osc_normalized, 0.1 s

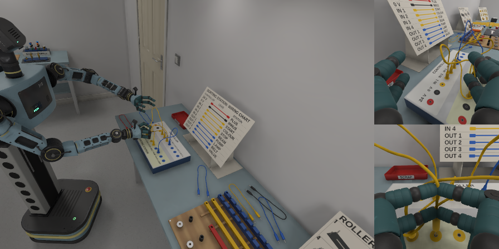R 662 115 114, 87 49 -7, 49 -87 0, 0, tips 19 -5 109, 19 6 109, -19 6 109, -19 -6 109. L 619 255 198, 86 -50 -7, -51 -86 0, 84, tips 19 50 131, 19 -50 131, -19 -50 131, -19 50 131. Base. Camera 805 -862 862, 6 81 -58, 100 -1 9

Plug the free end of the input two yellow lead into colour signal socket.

[-0.020, -0.010, -0.006, 0.000, 0.000, 0.000, 0.99, 0.000, 0.000, 0.000, 0.000, 0.000, 0.000, 0.000, 0.000, 0.000, 0.000, 0.000, 0.000, 0.000, 0.000, 0.000, 0.000, 0.000, 0.000, -0.51, 0.000, 0.000, 0.000, 0.000, 0.000, 0.000, 0.000, 0.000, 0.000, 0.000, 0.000, 0.000, 0.000, 0.000, 0.000]
